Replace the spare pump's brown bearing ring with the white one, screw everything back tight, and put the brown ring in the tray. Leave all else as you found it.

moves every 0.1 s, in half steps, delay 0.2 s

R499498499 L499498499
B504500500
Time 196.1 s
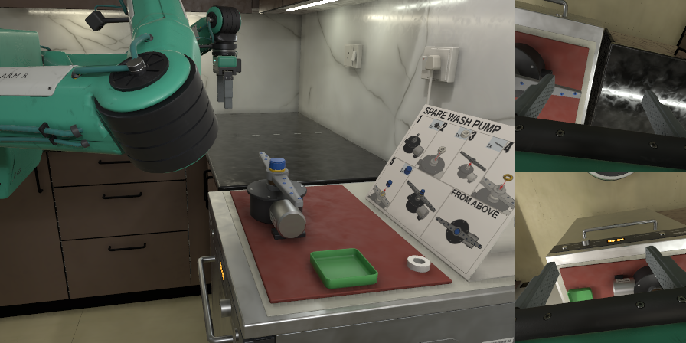C518 R450530432500600500477500597110e470516351 L474542532500600500477500597110e408521589

B514500500
R500500500 L500500500 B527500500
B537500500
B543500500
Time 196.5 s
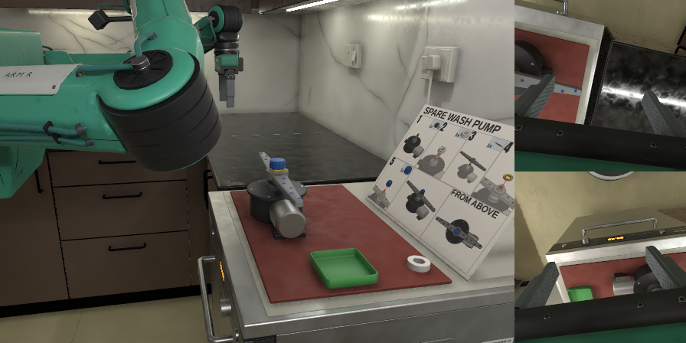C518 R455530433500600500477500597110e475516353 L478541533500600500477500597110e414521590

B542500500
B535500500
B524500500
hold
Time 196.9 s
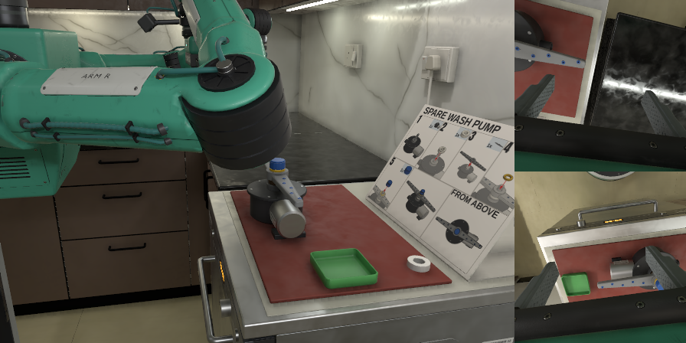C518 R474531438499600500477500597110e492516357 L497543538499600500477500597110e430521594

hold
hold
hold
hold
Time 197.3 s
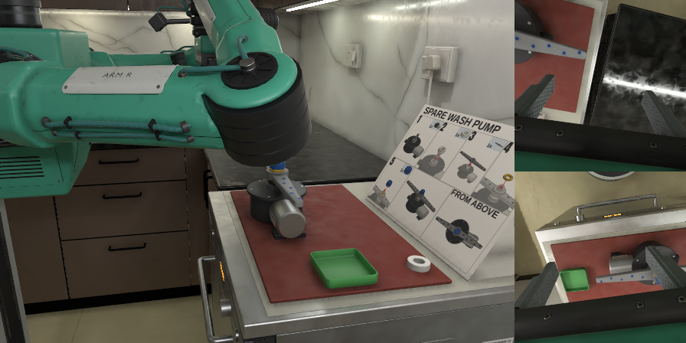C518 R474530438500600500477500597110e494515357 L497541538500600500477500597110e432521595

hold
hold
hold
R496498499e500502500 L515504493500498500465e513490490
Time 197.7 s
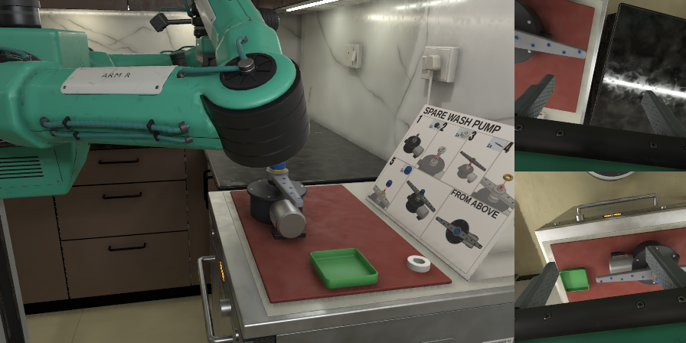C518 R475530438500600500477500597110e494516357 L498542538500600500477500597110e433521595

R501500501500500500460e500502500 L541514487500492500500e524474481
R511508514500500500460e501492504 L566524478500466500500e529450473
R523514531500504500468e502480510 L579526477501436499500e538448464
R539518555500518500500e504458521 L579524479501416499500e548474454
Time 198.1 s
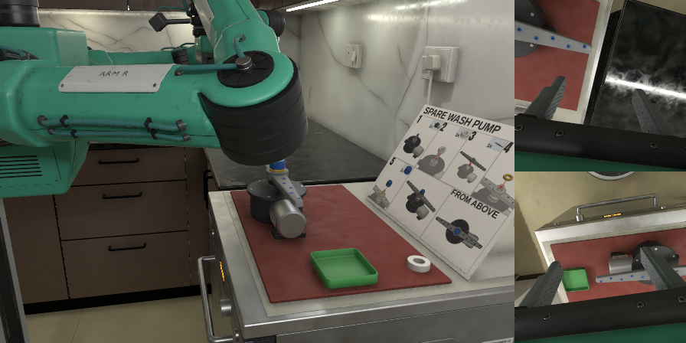C518 R476531439500600500477500597076e494515358 L506545536499600500466500594075e437515592

R554520573500536500500e505436532 L573524480500410497500e550498451
R566518587501558499500e505426547 L568526482500410497500
R573514594501574499500e511446566 L566526484500408497500
R573516597501580499500 L568526482499408499500
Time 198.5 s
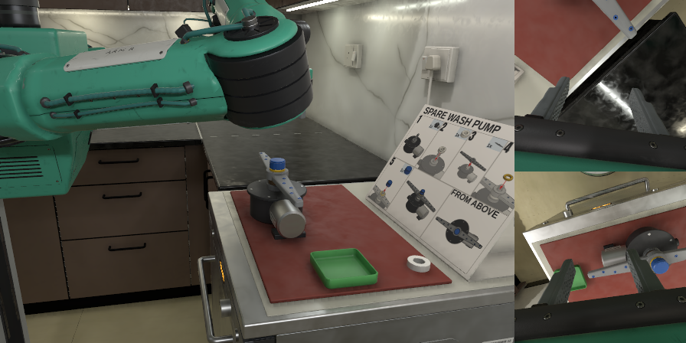C518 R487535454499600499502501600066e495502365 L523551532499600500417499556075e446512582

R570524597501584499500 L573528480499410499500
R564540589501578499500 L578532478501424499500
R556554580503568497500 L578530478501440499500
R540568556501548496500 L563524481501466499500
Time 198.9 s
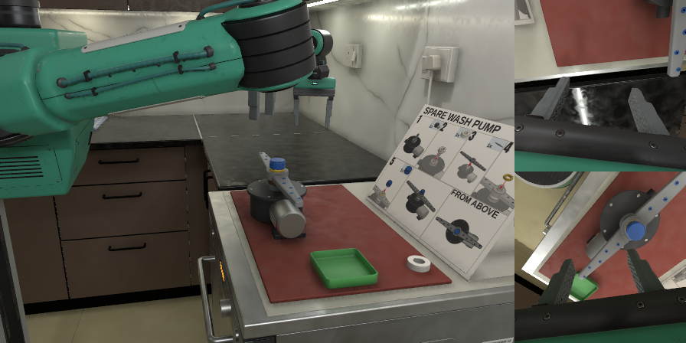C518 R502541474499600499557501582066e499500383 L539557528499600500400499496075e456514569

R524574535501528499500 L545516485
R510562518501512499500 L530510490
R503548508501504499500 L518506493500500497500
R499534504 L507502496
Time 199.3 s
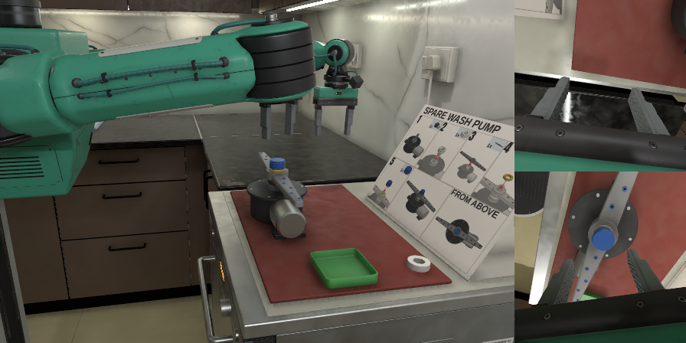C518 R509556483499600499575501566066e500506391 L550562525499600500402499481075e463515557

R497524503
R499510501
hold
hold
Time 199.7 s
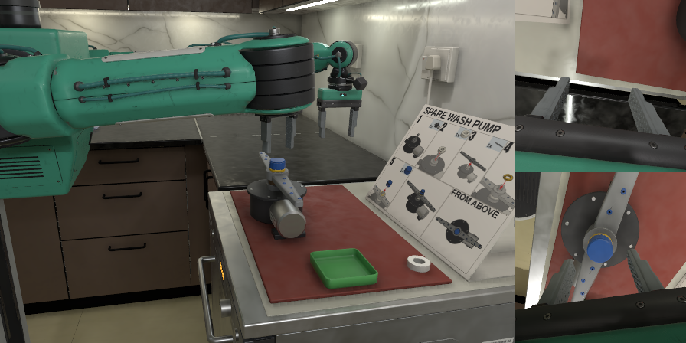C518 R509561484500600500575500566066e501509391 L551562525500600500402500481075e463515556

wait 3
R496496499
L496496499
hold
hold
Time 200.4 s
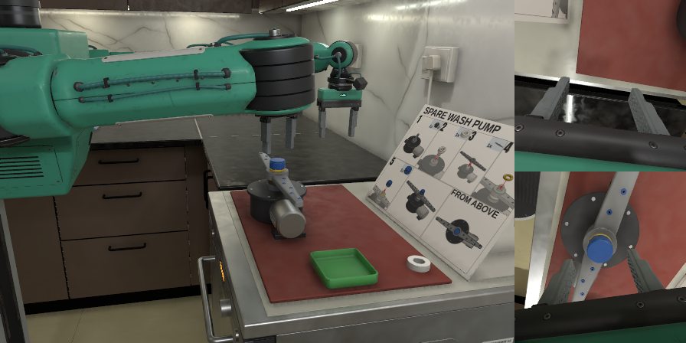C518 R509561484500600500575500566066e501509391 L551562525500600500402500481075e463515556

hold
R500516500
R499532501
R499540501
R499538501
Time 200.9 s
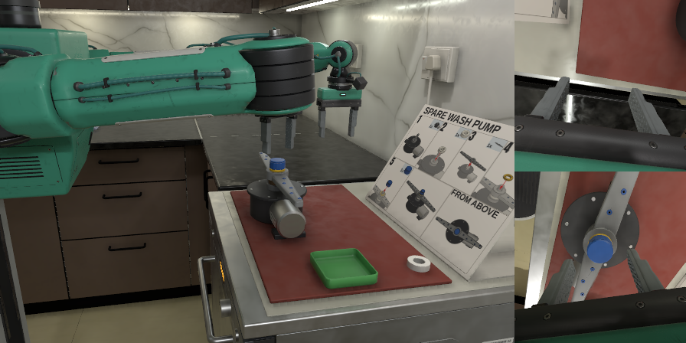C518 R509564484500600500575500566066e501511391 L551562525500600500402500481075e463515556

R499530499
R497520497
R499508499
hold
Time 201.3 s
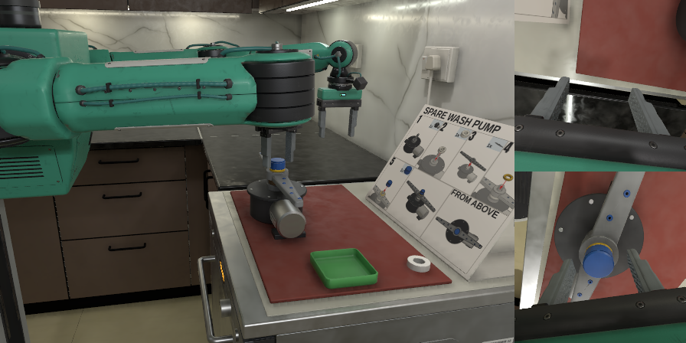C518 R509571484500600500575500566066e501515391 L551562525500600500402500481075e463515556

R497498500
R497498500500500500460
R499498499500500500460
R499498499500500500460
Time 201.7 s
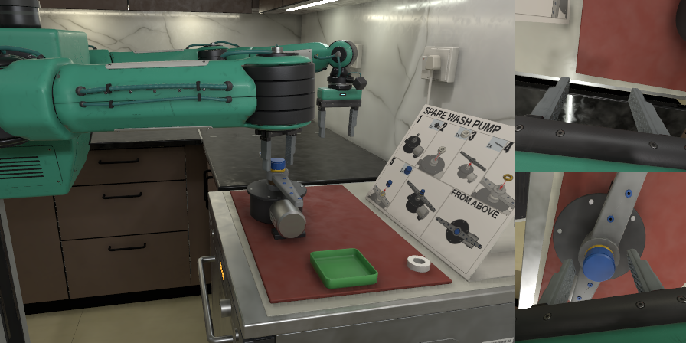C518 R509572484500600500575500566060e501515391 L551562525500600500402500481075e463515556

R499498499500500500461
R500498500500498500500
R500498500501484499500
R500498500501464499500e500496503
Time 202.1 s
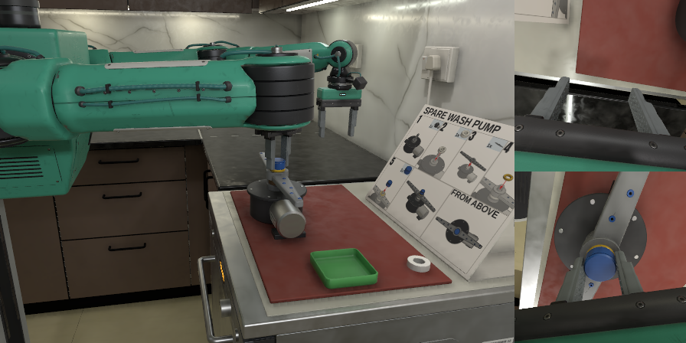C518 R509572484500600500575501566037e501515391 L551562525500600500402500481075e463515556

R500498500500442500500
R499498499500424500500
R499496499501414499500
R499496499500408500500
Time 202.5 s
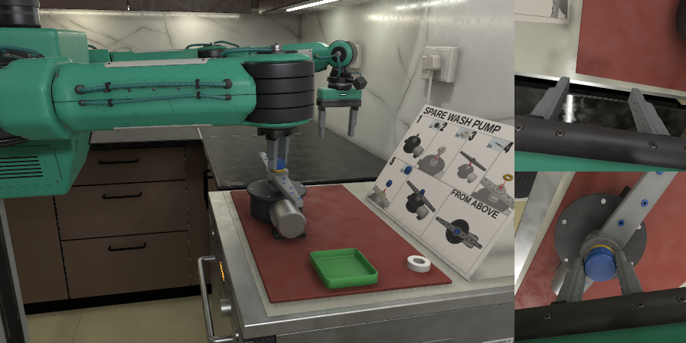C518 R509572484500600500545500589037e501515391 L551562525500600500402500481075e463515556

R499496499500408500500
R499496499501408499500
R499496499500410500500
R499496499500408500500
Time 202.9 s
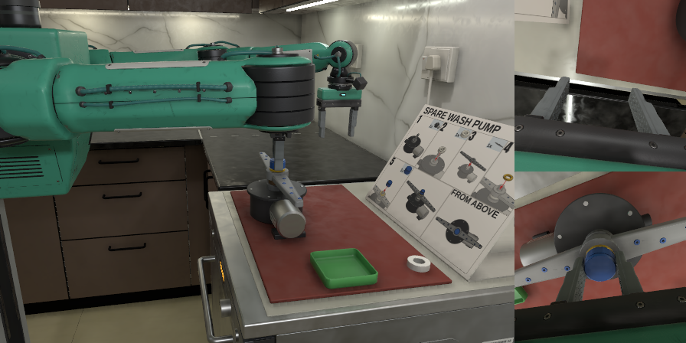C518 R509572484500600500479500598037e501515391 L551562525500600500402500481075e463515556

R499498499500408500500
R499498499500408500500
R499496499500408500500
R499496499500414500500
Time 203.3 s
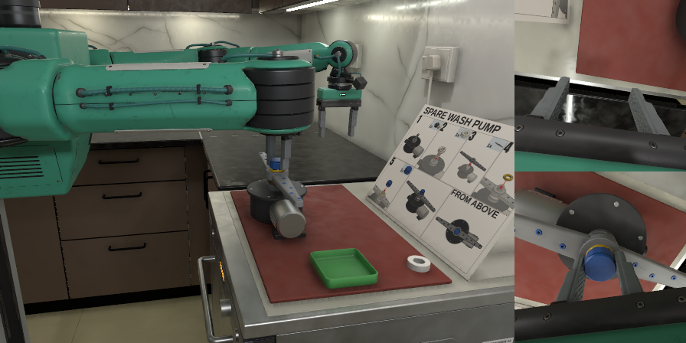C518 R509572484500600500422500563037e501516391 L551562525500600500402500481075e463515556

R500496497500446500500
R500496497500480500500
hold
hold
